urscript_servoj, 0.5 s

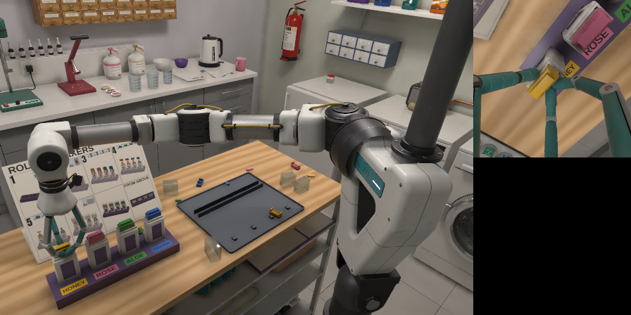R joints 80 25 -73 48 -107 90 70, 720 -178 136, 5 -1 -100, -66 75 -4, 15, tips 0 -26 199, 1 5 199, -9 4 197. Torso joints 435. Base. Camera 395 517 811, -13 -86 -49, -99 11 6
servoj([1.4026, 0.4293, -1.2718, 0.8337, -1.8737, 1.5772, 1.2141])
rq_move(234)
set_thumb([0.000, -0.026, 0.199])
set_index([0.001, 0.005, 0.199])
set_middle([-0.009, 0.004, 0.197])
set_torso([0.435])
set_base([0.000, 0.000, 0.0000])

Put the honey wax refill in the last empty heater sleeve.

servoj([1.4026, 0.4270, -1.2719, 0.8275, -1.8744, 1.5753, 1.2106])
rq_move(184)
set_thumb([0.000, -0.038, 0.199])
set_index([0.030, 0.017, 0.199])
set_middle([-0.025, 0.014, 0.199])
set_base([0.000, 0.000, 0.0004])
